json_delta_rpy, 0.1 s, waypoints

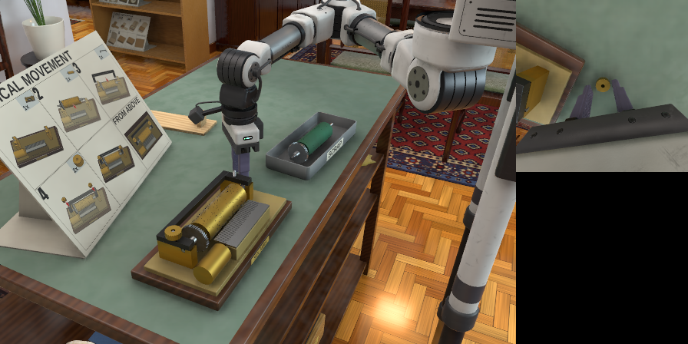R 589 120 866, 0 0 -100, 70 -71 0, 36. Base. Camera 172 869 1391, 38 -76 -52, -89 -45 0

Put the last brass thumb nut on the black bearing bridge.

{"arm": {"position": {"x": 0.4, "y": -0.2, "z": -6.4}, "rotation": {"roll": 0.0, "pitch": -0.2, "yaw": -0.1}}}
